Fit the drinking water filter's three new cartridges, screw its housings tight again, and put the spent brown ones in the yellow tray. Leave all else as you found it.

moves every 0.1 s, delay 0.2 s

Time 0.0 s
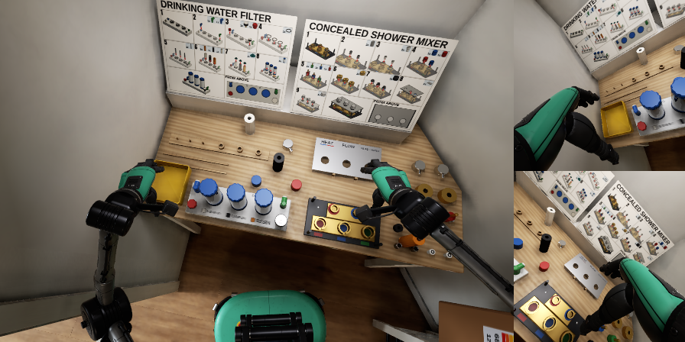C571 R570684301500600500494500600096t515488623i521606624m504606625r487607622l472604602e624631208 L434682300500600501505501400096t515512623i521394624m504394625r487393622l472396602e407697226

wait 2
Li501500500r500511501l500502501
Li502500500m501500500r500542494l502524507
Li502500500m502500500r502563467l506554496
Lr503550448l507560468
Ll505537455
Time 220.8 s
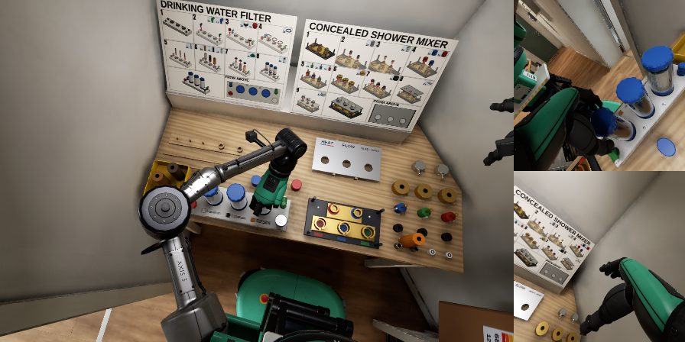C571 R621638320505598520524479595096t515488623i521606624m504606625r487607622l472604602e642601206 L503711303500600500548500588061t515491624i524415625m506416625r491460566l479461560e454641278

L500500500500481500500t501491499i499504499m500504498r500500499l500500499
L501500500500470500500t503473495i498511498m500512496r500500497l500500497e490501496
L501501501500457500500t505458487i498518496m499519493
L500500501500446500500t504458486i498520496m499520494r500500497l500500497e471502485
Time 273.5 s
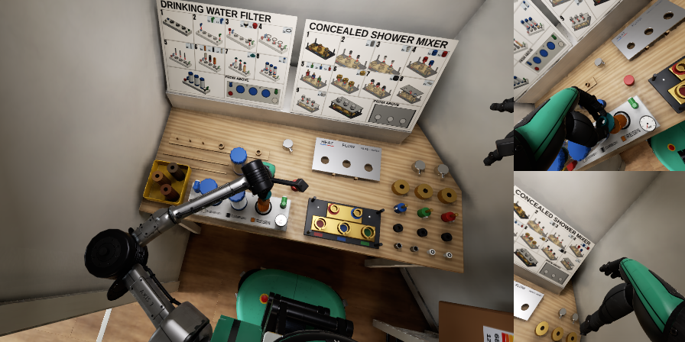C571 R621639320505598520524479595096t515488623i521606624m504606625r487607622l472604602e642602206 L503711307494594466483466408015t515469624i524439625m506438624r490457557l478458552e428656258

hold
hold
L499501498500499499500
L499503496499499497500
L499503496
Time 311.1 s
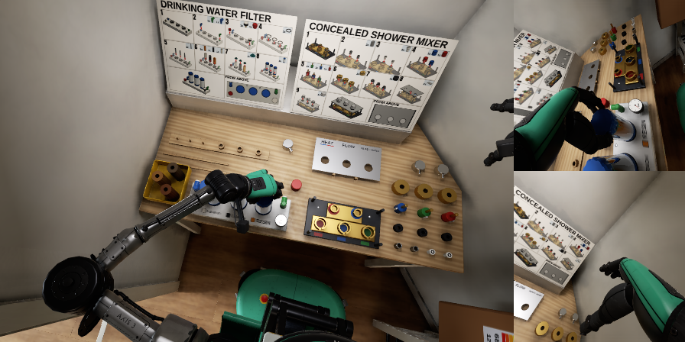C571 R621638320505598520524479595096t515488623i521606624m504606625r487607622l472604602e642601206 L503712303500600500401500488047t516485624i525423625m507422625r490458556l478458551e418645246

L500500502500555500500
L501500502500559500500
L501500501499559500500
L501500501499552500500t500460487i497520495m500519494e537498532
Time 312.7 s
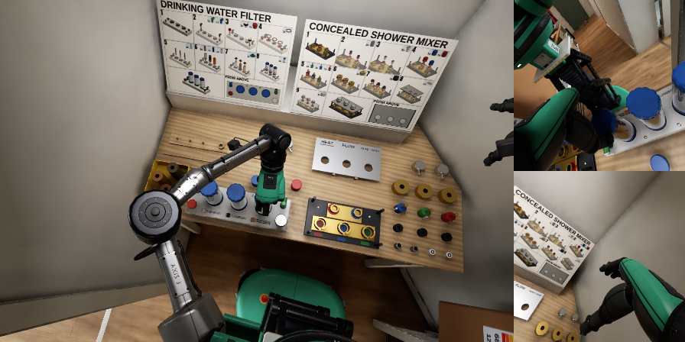C571 R621639320505598520524479595096t515488623i521606624m504606625r487607622l472604602e642601206 L503712303500600499517501598047t520484624i524422625m505423625r489457556l478458551e450642276

L499500500500495500500
Lt492458485
hold
hold
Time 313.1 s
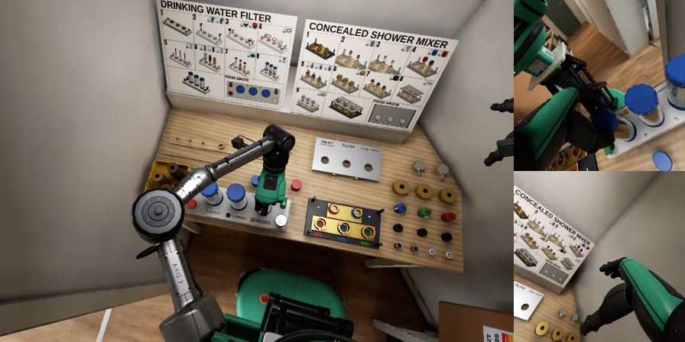C571 R621638320505598520524479595096t515488623i521606624m504606625r487607622l472604602e642602206 L503712303500600500515500599047t518484624i523422625m505423625r489457556l478458551e450642276

hold
Lt496476495i499512498m501511497
Lt499498500i500501500m500501500
Lt500501500i500499500m500499500
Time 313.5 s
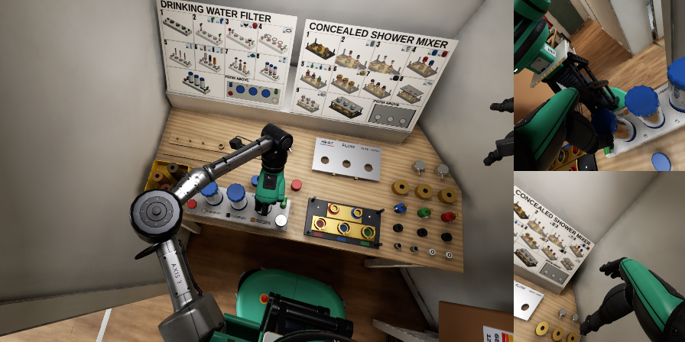C571 R621638320505598520524479595096t515488623i521606624m504606625r487607622l472604602e642602206 L503712303500600499515501599049t518486624i523422625m505422625r489457556l478458551e450642276

Lt500501500i500499500m500499500
Lt499501500i500498500m500498500
Lt499502500i500498500m500498500
Lt498508499i500492500m501492500r500501502l500501501
Lt498510499i500489500m501489500r500502506l500500503
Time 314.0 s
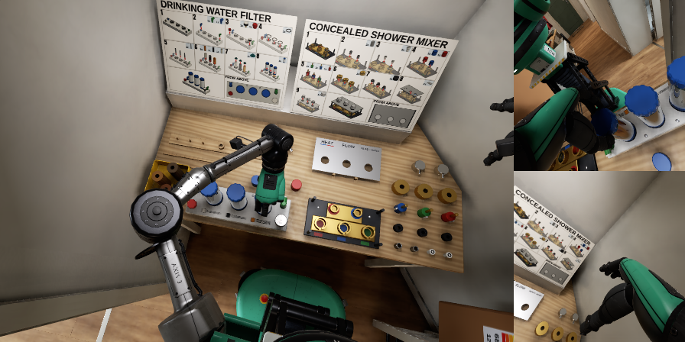C571 R621638320505598520524479595096t515488623i521606624m504606625r487607622l472604602e641602206 L503712303500600499516501599054t518488625i524419625m505419625r489457556l478458551e450642276

Lt498507500i500492500m501492500r500501504l500501503
Lt498502500i500498500m500498500r501503504l501502506
L500496500r501502504
L500488500m500501500
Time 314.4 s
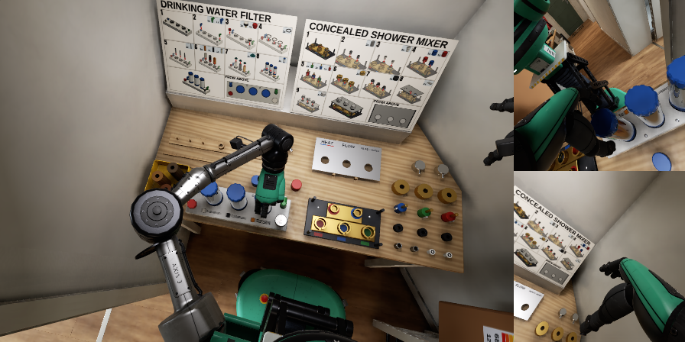C571 R621638320505598520524479595096t515488623i521606624m504606625r487607622l472604602e641602206 L503712303500600499516501599072t515497624i524410625m506410625r490460562l478461557e450642276

L500478500i500501500r500500502l500500502
L500468500r500500502
L501463501
L501462500r500499501
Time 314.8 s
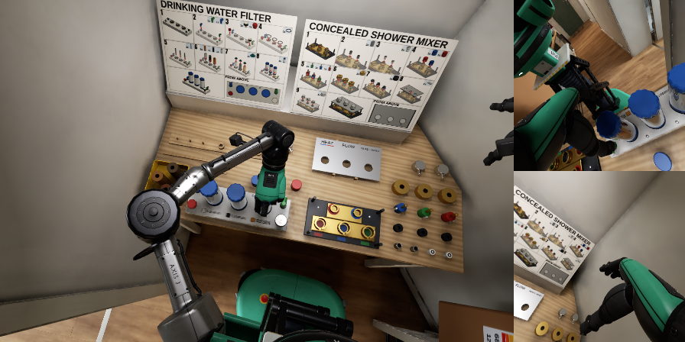C571 R621638320505598520524479595096t515488623i521606624m504606625r487607622l472604602e642602206 L503703303500600500516500599070t515496624i524411625m506411625r491461565l478461559e449639275

L500465500e501485498
L500472500
L500480500
L500486499
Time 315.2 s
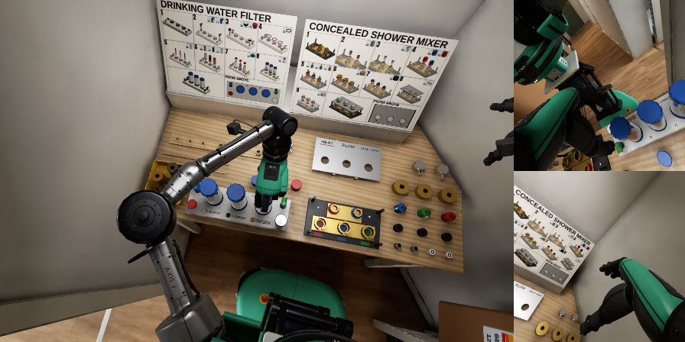C571 R621638320505598520524479595096t515488623i521606624m504606625r487607622l472604602e642602206 L503688303500600500516500599070t515496624i524411625m506411625r491460565l478461559e449634274

L500490500
hold
hold
hold
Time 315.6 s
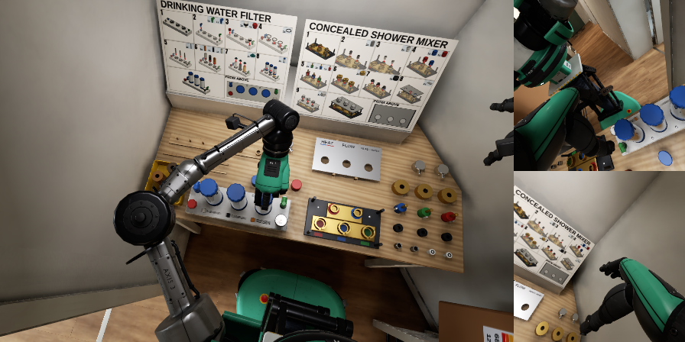C571 R621638320505598520524479595096t515488623i521606624m504606625r487607622l472604602e642602206 L504684303500600500516500599070t515496624i524411625m506411625r491460566l478461559e449633274

hold
hold
hold
hold
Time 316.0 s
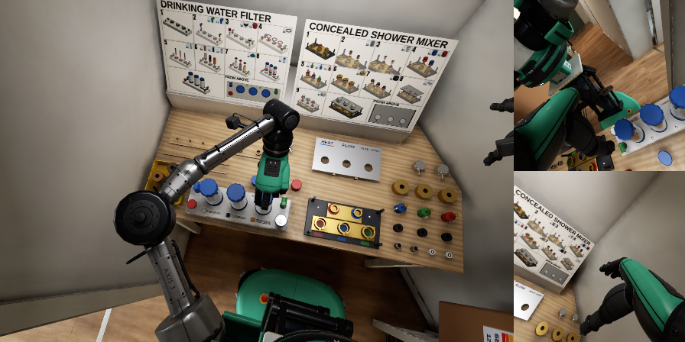C571 R621638320505598520524479595096t515488623i521606624m504606625r487607622l472604602e642602206 L504684303500600499516501599070t515496624i524411625m506411625r491460566l478461559e449633274

hold
hold
hold
hold
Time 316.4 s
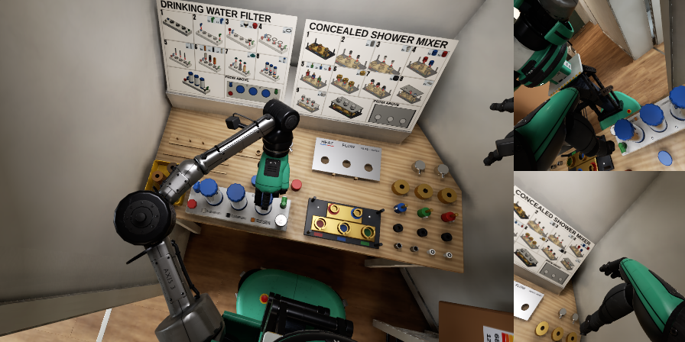C571 R621638320505598520524479595096t515488623i521606624m504606625r487607622l472604602e642602206 L504684303500600499516501599070t515496624i524411625m506411625r491460566l478461559e449633274

done
